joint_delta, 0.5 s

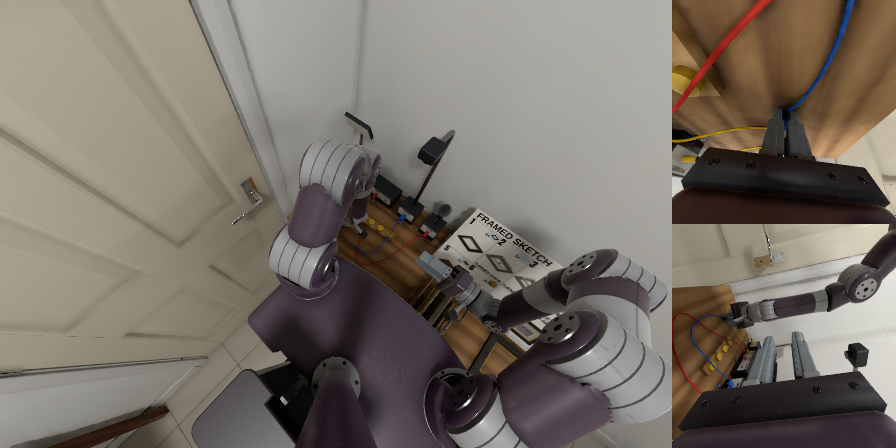R joints 5 53 42 98 -95 -89 76, 314 11 270, 0 100 0, 0 0 100, 24. L joints 15 48 73 59 62 -25 2, 340 350 18, 9 41 -91, -98 20 0, 9. Torso joints 856. Base. Camera -11 43 931, 33 30 -90, 67 -74 0

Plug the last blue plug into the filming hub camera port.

R500500500500500500499500 L496432528541469500501491 B500500500
